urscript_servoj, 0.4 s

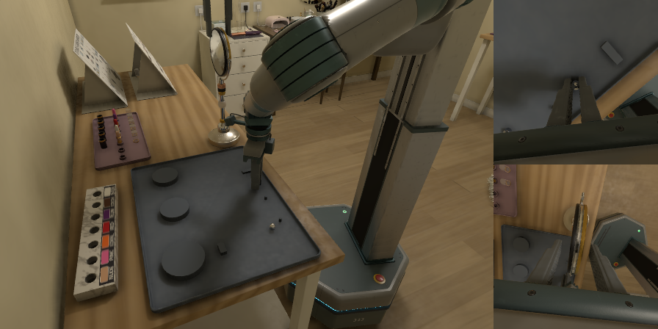R joints 118 28 -112 112 -71 74 149, 536 -105 388, 0 0 -100, -96 -30 -1, 50. L joints 79 36 -126 115 59 -58 -111, 451 193 18, 1 0 -100, -38 -93 0, 12. Torso joints 845. Base. Camera 561 920 614, -9 -81 -58, -99 11 0
servoj([2.0524, 0.4956, -1.9571, 1.9629, -1.2324, 1.2872, 2.6078]) # right
rq_move(156) # right
servoj([1.3807, 0.6268, -2.1962, 2.0119, 1.0359, -1.0040, -1.9308]) # left
rq_move(231) # left
set_torso([0.845])
set_base([0.000, 0.000, 0.0000])

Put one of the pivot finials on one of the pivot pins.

servoj([2.0501, 0.4966, -1.9554, 1.9581, -1.2232, 1.2919, 2.6007]) # right
rq_move(188) # right
servoj([1.4178, 0.6398, -2.1886, 2.0555, 1.0618, -1.0282, -1.9262]) # left
rq_move(255) # left
